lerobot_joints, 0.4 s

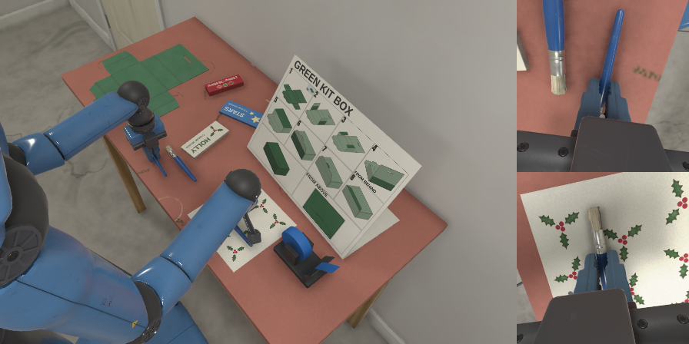R joints -21 1 86 15 -82 -72, 417 -29 18, -1 26 -96, 100 2 0, 12. L joints 12 -10 98 0 -88 -106, 364 277 14, 0 0 -100, -100 7 0, 11. Torso joints 844. Camera 164 -470 919, 36 46 -81, 79 -61 0
{"right_j1.pos": -20.7, "right_j2.pos": 1.5, "right_j3.pos": 85.7, "right_j4.pos": 14.5, "right_j5.pos": -82.2, "right_j6.pos": -71.8, "right_grip.pos": 13, "left_j1.pos": 12.1, "left_j2.pos": -9.9, "left_j3.pos": 98.2, "left_j4.pos": 0.0, "left_j5.pos": -88.4, "left_j6.pos": -105.9, "left_grip.pos": 11, "t1.pos": 843.8}

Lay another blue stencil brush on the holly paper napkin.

{"right_j1.pos": -20.7, "right_j2.pos": 1.5, "right_j3.pos": 85.6, "right_j4.pos": 14.5, "right_j5.pos": -82.2, "right_j6.pos": -71.8, "right_grip.pos": 28, "left_j1.pos": 12.1, "left_j2.pos": -9.9, "left_j3.pos": 98.1, "left_j4.pos": 0.0, "left_j5.pos": -88.3, "left_j6.pos": -105.9, "left_grip.pos": 8, "t1.pos": 843.7}
